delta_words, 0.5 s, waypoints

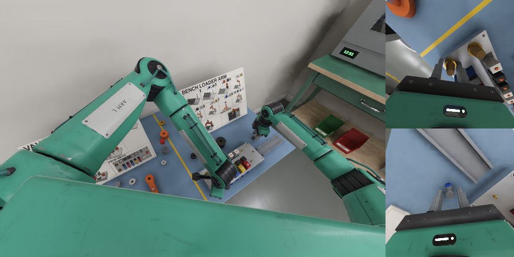R 362 683 446, 0 100 0, -15 -1 -99, 36. L 100 673 158, 0 100 0, 26 0 97, 33. Base. Camera 715, 0 81 59, 100 0 0

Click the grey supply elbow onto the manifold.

R down 12 tipaway 0 close 26 L up 25 tipaway 0 B500500500
